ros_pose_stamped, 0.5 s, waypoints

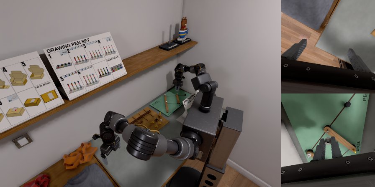R 423 -688 112, -1 0 -100, -98 20 1, 16. L 447 448 360, 0 0 -100, 0 -100 0, 110. Base. Camera 7 826 1201, 42 -69 -59, -87 -49 -4
right_pose: {position: {x: 0.4228, y: -0.6880, z: 0.1124}, orientation: {x: 0.634, y: -0.773, z: -0.003, w: 0.001}}
right_gripper: {position: 0.0160}
left_pose: {position: {x: 0.4468, y: 0.4480, z: 0.3604}, orientation: {x: 1.000, y: 0.000, z: 0.000, w: 0.000}}
left_gripper: {position: 0.1100}
base: {forward: 0.0000, left: 0.0000, turn_left: 0.000}

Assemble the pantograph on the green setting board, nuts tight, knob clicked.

right_pose: {position: {x: 0.4220, y: -0.6943, z: 0.0999}, orientation: {x: 0.634, y: -0.774, z: -0.001, w: 0.002}}
right_gripper: {position: 0.0000}
left_pose: {position: {x: 0.4467, y: 0.4484, z: 0.3603}, orientation: {x: 1.000, y: 0.000, z: 0.000, w: 0.000}}
base: {forward: -0.0001, left: 0.0000, turn_left: 0.000}
